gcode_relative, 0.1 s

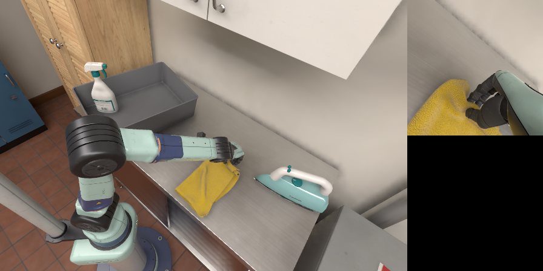R 501 205 44, 3 3 -100, 72 69 4, 3, tips 16 34 125, 24 52 126, 5 53 126, -13 48 121, -27 49 109. Camera 290 -301 807, 12 64 -76, 99 -9 8

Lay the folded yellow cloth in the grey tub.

G91 G1 X-7.8 Y-7.8 Z17.5 A1.1 B-1.2 C0.0 S0.0
M100 (middle) -0.4 -1.1 -0.3
